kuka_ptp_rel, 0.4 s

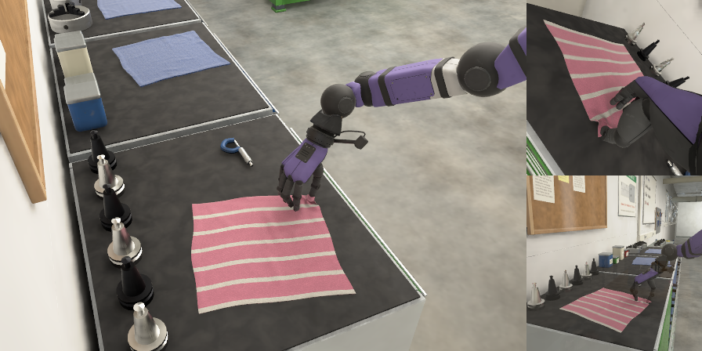R joints 60 39 32 -60 -47 -28, 418 -367 976, 0 0 -100, 94 35 0, 45, tips 15 17 122, 22 78 124, 4 78 122, -13 77 120, -28 79 107. Torso joints 533. Base. Camera 809 362 1738, -28 -71 -64, -92 38 -1

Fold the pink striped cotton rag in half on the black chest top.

PTP_REL {A1 -0.11, A2 0.85, A3 -2.83, A4 1.84, A5 1.06, A6 -2.41}
GRIP(44.7)
